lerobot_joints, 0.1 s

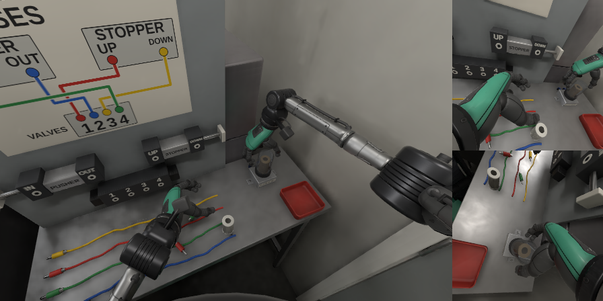R joints 57 22 -61 60 68 -81 -63, 532 -148 114, 2 -40 -92, -4 92 -40, 71, tips 15 3 124, 24 90 125, 6 90 125, -10 40 64, -21 39 58. L joints -28 13 -24 130 -18 -43 83, 364 50 149, 40 -64 -65, -85 -53 0, 66, tips 15 -6 124, 24 -88 126, 6 -87 125, -10 -40 66, -22 -39 59. Torso joints 462. Base. Head -2 47. Camera 80 -3 640, 68 -2 -73, -3 -100 0
{"right_j1.pos": 57.2, "right_j2.pos": 22.5, "right_j3.pos": -60.5, "right_j4.pos": 60.0, "right_j5.pos": 68.4, "right_j6.pos": -80.8, "right_j7.pos": -63.2, "right_grip.pos": 74, "right_thumb_x.pos": 15.1, "right_thumb_y.pos": 3.5, "right_thumb_z.pos": 124.2, "right_index_x.pos": 24.3, "right_index_y.pos": 90.1, "right_index_z.pos": 125.2, "right_middle_x.pos": 6.2, "right_middle_y.pos": 89.6, "right_middle_z.pos": 125.1, "right_ring_x.pos": -10.0, "right_ring_y.pos": 39.8, "right_ring_z.pos": 64.3, "right_little_x.pos": -21.4, "right_little_y.pos": 38.7, "right_little_z.pos": 58.4, "left_j1.pos": -28.0, "left_j2.pos": 13.3, "left_j3.pos": -23.6, "left_j4.pos": 130.2, "left_j5.pos": -17.5, "left_j6.pos": -42.7, "left_j7.pos": 82.9, "left_grip.pos": 69, "left_thumb_x.pos": 15.1, "left_thumb_y.pos": -6.3, "left_thumb_z.pos": 124.3, "left_index_x.pos": 23.7, "left_index_y.pos": -87.5, "left_index_z.pos": 125.5, "left_middle_x.pos": 5.9, "left_middle_y.pos": -87.4, "left_middle_z.pos": 125.3, "left_ring_x.pos": -10.4, "left_ring_y.pos": -40.3, "left_ring_z.pos": 66.1, "left_little_x.pos": -21.7, "left_little_y.pos": -38.6, "left_little_z.pos": 59.4, "t1.pos": 461.6, "forward.pos": 0.0, "left.pos": 0.0, "turn_left.pos": 0.0, "pan.pos": -1.9, "tilt.pos": 46.9}

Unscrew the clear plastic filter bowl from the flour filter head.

{"right_j1.pos": 54.9, "right_j2.pos": 24.1, "right_j3.pos": -57.9, "right_j4.pos": 63.7, "right_j5.pos": 62.1, "right_j6.pos": -77.4, "right_j7.pos": -33.9, "right_grip.pos": 74, "right_thumb_x.pos": 15.4, "right_thumb_y.pos": 4.0, "right_thumb_z.pos": 124.2, "right_index_x.pos": 24.2, "right_index_y.pos": 90.7, "right_index_z.pos": 125.2, "right_middle_x.pos": 6.2, "right_middle_y.pos": 89.8, "right_middle_z.pos": 125.1, "right_ring_x.pos": -10.0, "right_ring_y.pos": 39.8, "right_ring_z.pos": 66.3, "right_little_x.pos": -21.5, "right_little_y.pos": 38.8, "right_little_z.pos": 59.6, "left_j1.pos": -28.0, "left_j2.pos": 13.3, "left_j3.pos": -23.6, "left_j4.pos": 130.2, "left_j5.pos": -17.5, "left_j6.pos": -42.7, "left_j7.pos": 82.9, "left_grip.pos": 69, "left_thumb_x.pos": 15.2, "left_thumb_y.pos": -5.8, "left_thumb_z.pos": 124.2, "left_index_x.pos": 23.8, "left_index_y.pos": -87.5, "left_index_z.pos": 125.6, "left_middle_x.pos": 6.0, "left_middle_y.pos": -87.3, "left_middle_z.pos": 125.3, "left_ring_x.pos": -10.5, "left_ring_y.pos": -40.4, "left_ring_z.pos": 66.2, "left_little_x.pos": -21.5, "left_little_y.pos": -38.6, "left_little_z.pos": 59.3, "t1.pos": 461.6, "forward.pos": 0.0, "left.pos": 0.1, "turn_left.pos": 0.0, "pan.pos": -2.0, "tilt.pos": 46.9}
